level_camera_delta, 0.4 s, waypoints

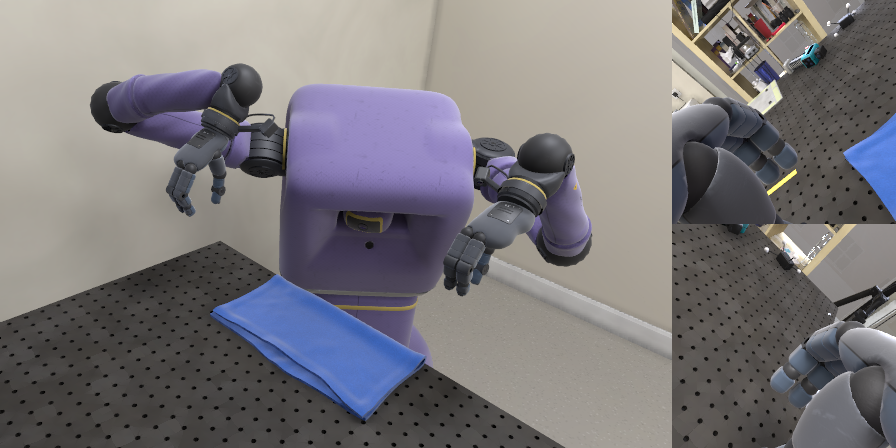R -192 390 836, 0 100 0, -65 0 -76, 43, tips 17 11 105, 26 70 107, 7 70 107. L 212 386 642, -15 97 -16, 63 22 74, 43, tips 17 -11 106, 26 -70 106, 7 -70 106. Camera 1277, 4 44 90, 100 -8 0

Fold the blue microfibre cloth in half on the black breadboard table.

R493497507500501500499t500500500i500500500m500500500 L510498505502500499500t500500500i500500500m500500500
